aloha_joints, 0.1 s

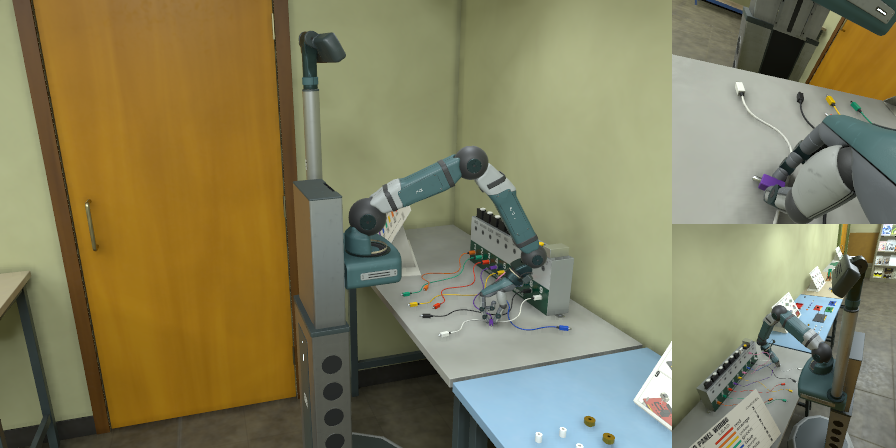R joints 17 56 95 67 -153, 415 -140 14, -15 -24 -96, -78 62 -4, 0, tips 16 36 123, 17 56 124, 7 44 67. Torso joints 716. Base. Camera -425 -1480 812, 24 92 -30, 96 -26 -3
[0.300, 0.979, 1.662, 1.161, -2.667, 0.00, 0.016, 0.036, 0.123, 0.017, 0.056, 0.124, 0.007, 0.044, 0.067, 0.716, 0.000, 0.000, 0.000]

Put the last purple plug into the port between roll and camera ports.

[0.298, 0.961, 1.672, 1.170, -2.666, 0.00, 0.019, 0.064, 0.110, 0.022, 0.029, 0.109, 0.007, 0.044, 0.064, 0.716, 0.000, 0.000, 0.000]
